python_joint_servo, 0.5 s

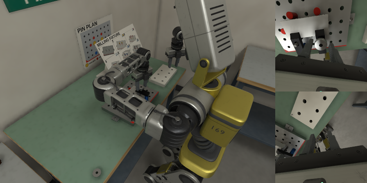R joints 96 81 -81 130 -80 101 -94, 311 -312 158, 0 0 -100, -60 -80 0, 36. L joints 93 5 -88 93 93 -92 -107, 374 -60 115, 0 0 -100, -27 -96 0, 46. Torso joints 405. Base. Camera -36 540 740, 43 -60 -67, -80 -60 2
right.servo_j([1.674, 1.421, -1.410, 2.267, -1.389, 1.763, -1.638])
right.gripper.move(0.036)
left.servo_j([1.617, 0.082, -1.539, 1.632, 1.616, -1.606, -1.868])
left.gripper.move(0.046)
torso.move(0.405)
base.move(0.000, 0.000, 0.000)

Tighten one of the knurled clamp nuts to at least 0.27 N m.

right.servo_j([1.682, 1.419, -1.404, 2.263, -1.379, 1.773, -1.637])
left.servo_j([1.644, 0.082, -1.557, 1.628, 1.646, -1.589, -0.686])
torso.move(0.401)
